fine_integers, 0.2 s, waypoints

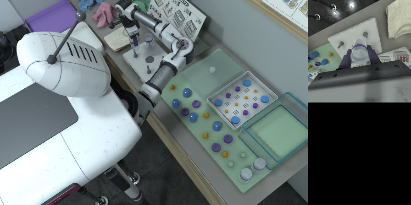R 525 465 206, 0 0 -100, 15 99 0, 45. Base. Camera 175 -487 1261, 19 47 -86, 83 -55 -12
52508,46474,20635,2436,31301,-15,4464,0,0,0

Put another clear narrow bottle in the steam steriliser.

52307,49541,20235,2410,31264,88,3467,-12,5,0
